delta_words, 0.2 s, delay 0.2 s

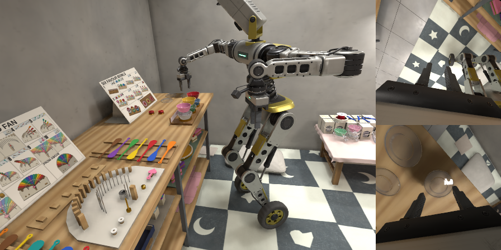R -65 486 1715, 0 100 0, 74 0 67, 68. L 226 386 786, 0 100 0, -9 0 100, 32. Base. Camera 552, -4 43 90, 100 9 0

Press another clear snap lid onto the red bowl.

R right 1 down 33 away 2 B500500500
